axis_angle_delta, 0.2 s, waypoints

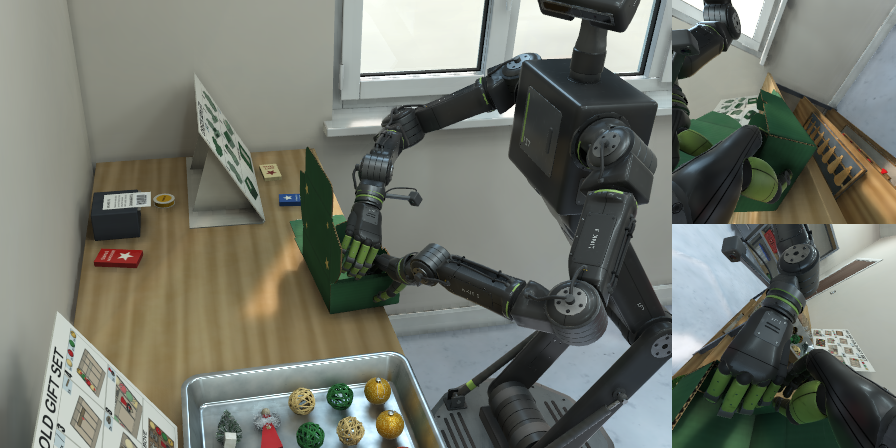R 498 69 902, 38 14 -92, 7 98 18, 4, tips 15 37 125, 21 56 125, 4 56 125, -12 57 121, -27 60 109. L 448 69 830, 44 -16 -88, 5 99 -15, 3, tips 14 -43 121, 22 -61 124, 4 -60 124, -14 -60 122, -28 -61 109. Base. Camera 806 1357 1791, -17 -85 -51, -98 19 2

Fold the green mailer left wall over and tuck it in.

right position: 0.0 0.0 -0.5; rotation: -0.14 0.97 0.20 0.1; gripper: 0.5; thumb: 0.0 0.0 -0.1; index: 0.0 0.0 0.0; middle: 0.0 0.0 0.0; ring: 0.0 0.1 0.1
left position: -0.1 0.1 -0.9; rotation: 0.56 0.79 -0.25 0.6; gripper: 0.0; thumb: 0.4 -2.9 -1.6; index: -0.2 2.0 -0.9; middle: 0.1 0.8 -0.4; ring: 0.1 0.5 -0.2; little: 0.1 0.2 0.0
base: 0.0 0.0 0.0
